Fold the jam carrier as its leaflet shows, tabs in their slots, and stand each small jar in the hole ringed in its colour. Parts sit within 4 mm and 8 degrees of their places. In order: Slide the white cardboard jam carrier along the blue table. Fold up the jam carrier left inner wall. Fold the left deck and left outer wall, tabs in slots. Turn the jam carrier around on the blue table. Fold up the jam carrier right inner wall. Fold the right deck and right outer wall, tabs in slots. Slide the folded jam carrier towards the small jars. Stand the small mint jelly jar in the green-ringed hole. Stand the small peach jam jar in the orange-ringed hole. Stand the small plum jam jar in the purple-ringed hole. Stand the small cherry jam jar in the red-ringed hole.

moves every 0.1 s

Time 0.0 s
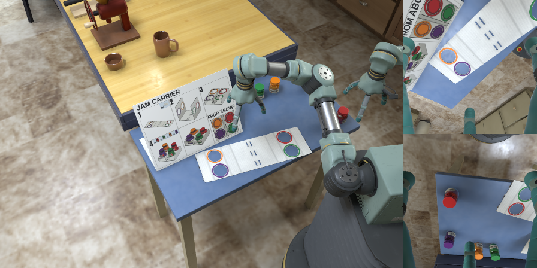C553 R639771489500600500400500491142t500418647i571541647m429541647e707730495 L524772481500600500600500509142t500582647i571459647m429459647e589738487

R501499499 L501498499
B500502501
B499507503
B497514505
L498500498 B496522508
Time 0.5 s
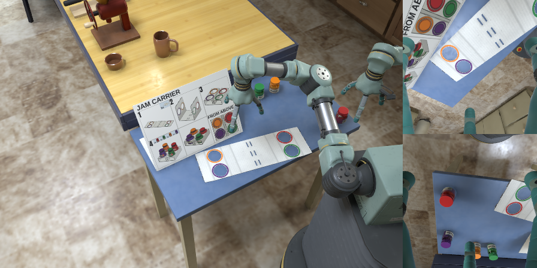C553 R636771488500600500400499490142t500418647i571541647m429541647e704730495 L521772479500600499599500510142t500582647i571459647m429459647e586738486

B494530512
B493536515
B491542517
B490548519
B489554521
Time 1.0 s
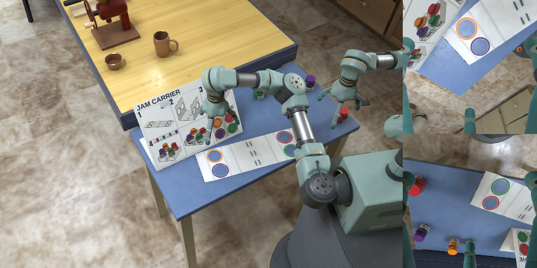C553 R610771480500600500401500484142t500418647i571541647m429541647e679730491 L495772465500600500599500516142t500582647i571459647m429459647e563738476

B489559523
B488563525
B486566526
B485568527
B485570528
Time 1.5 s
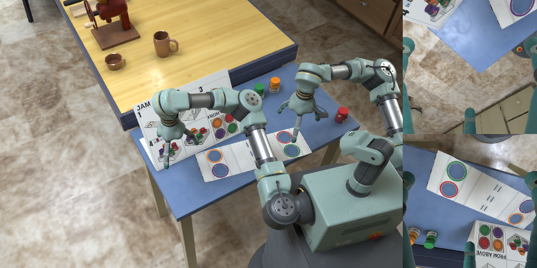C553 R569771465500600500403500475142t500418647i571541647m429541647e639730483 L457772439500600500597500525142t500582647i571459647m429459647e524738458

B486571529
B486572529
B485571528
B485569527
B486567527
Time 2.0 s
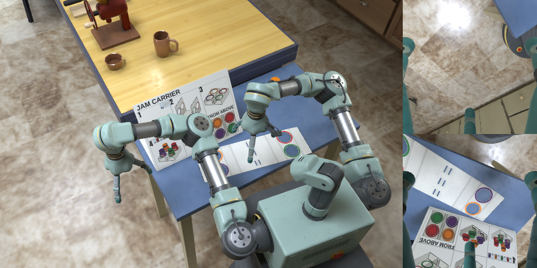C553 R527771445500600500406500466142t500418647i571541647m429541647e595730470 L418773408500600500594500535142t500582647i571459647m429459647e484738433

B487564526
B488561524
B489556522
B490551520
B491545518
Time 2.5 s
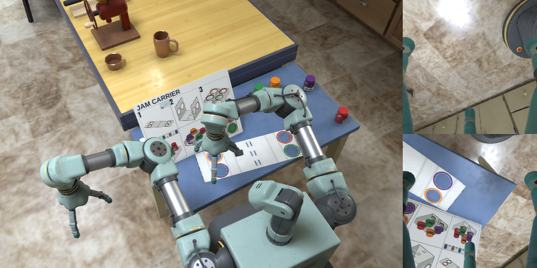C553 R495771425500600500409500458142t500418647i571541647m429541647e560730455 L389773379500600500591500542142t500582647i571459647m429459647e452738409

B492539516
B493532513
B495525510
B497518507
B498511504
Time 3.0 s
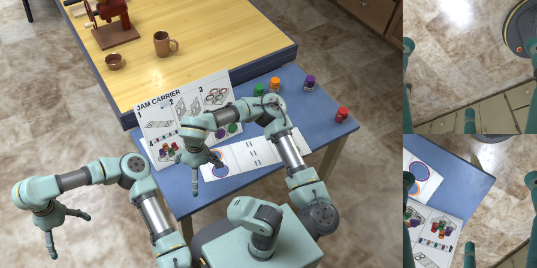C553 R481771415500600500411500455142t500418647i571541647m429541647e542730447 L377772365500600500589500546142t500582647i571459647m429459647e436738396

hold
hold
hold
hold
hold
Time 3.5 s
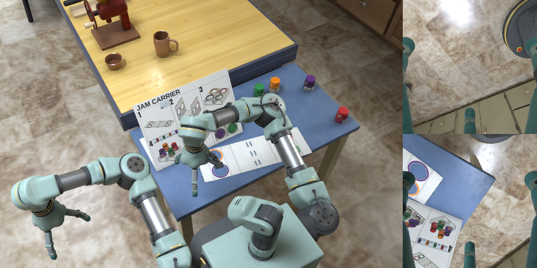C553 R481771415500600500411500455142t500418647i571541647m429541647e541730446 L377772365500600500589500546142t500582647i571459647m429459647e435738395

R505502502501492501500t500502500i498499500m502499500 L488496504504497507500t500497500i498501500m502501500
R512505508501482503500t500511500i491495500m509495500 L477490513508495516500t500489500i490506500m510506500
R522511517502467505500t500512500i490494500m510494500 L461480525512495527500t500488500i490506500m510506500e493528503
R528515523502456507500t500510500i491495500m509495500 L452470535512499536500t500490500i490506500m510506500e492538504
R532518528503449507500t500507499i491495499m509495499 L452461544506510541500t500493500i491505500m509505500
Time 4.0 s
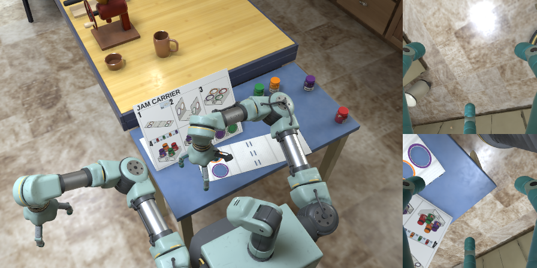C553 R486775420494600501432497427122t500431647i560534647m440534647e549732449 L363767372472596509584520550121t500569647i559466647m441466647e433744395

R534519529503445508500t500506500i491495500m509495500 L459457551497521542500t500494500i490506500m510505500
R534520529504444508500t500505500i497498500m503498500 L471461553483531539500t500495500i490505500m510505500
R535520528504444508500t500506500i497498500m503498500 L481469551472536534500t500494500i491505500m509506500
R535519528504444508500t500501501i492495500m508495500 L488476548460538530500t500493500i490506500m510506500
R535519528505444508500t500498500i498499500m502499500 L492481544453537526500t500492500i490506500m510506500
